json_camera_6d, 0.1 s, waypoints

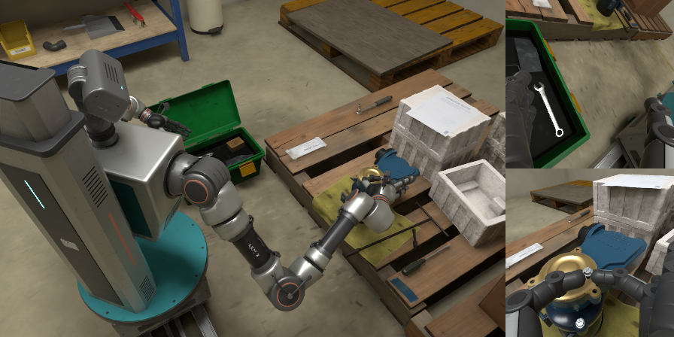R 441 32 1341, 33 -47 82, 95 19 -27, 5, tips 0 -14 129, 23 91 139, 0 9 130, -23 83 143. L -294 -119 1598, 82 56 12, -11 35 -93, 126, tips 0 76 145, 23 -74 147, 0 -74 147, -23 -74 147. Base. Camera 1399, -4 -69 -72
{"right": {"position": [0.441, 0.032, 1.341], "rotation": [0.028, -0.860, -0.509, 0.945, 0.189, -0.267], "gripper": 0.005, "thumb": [0.000, -0.014, 0.129], "index": [0.023, 0.091, 0.139], "middle": [0.000, 0.009, 0.130], "ring": [-0.023, 0.083, 0.143]}, "left": {"position": [-0.294, -0.119, 1.598], "rotation": [0.565, -0.747, -0.351, -0.110, 0.353, -0.929], "gripper": 0.126, "thumb": [0.000, 0.076, 0.145], "index": [0.023, -0.074, 0.147], "middle": [0.000, -0.074, 0.147], "ring": [-0.023, -0.074, 0.147]}, "base": [0.000, 0.000, 0.000]}

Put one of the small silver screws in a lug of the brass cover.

{"right": {"position": [0.446, 0.038, 1.341], "rotation": [0.026, -0.859, -0.512, 0.945, 0.187, -0.267], "gripper": 0.000, "thumb": [0.000, -0.011, 0.127], "index": [0.023, 0.091, 0.139], "middle": [0.000, 0.005, 0.127], "ring": [-0.023, 0.082, 0.143]}, "left": {"position": [-0.294, -0.119, 1.598], "rotation": [0.565, -0.747, -0.351, -0.111, 0.353, -0.929], "gripper": 0.126, "thumb": [0.000, 0.076, 0.145], "index": [0.023, -0.074, 0.147], "middle": [0.000, -0.074, 0.147], "ring": [-0.023, -0.074, 0.147]}, "base": [0.000, 0.000, 0.000]}
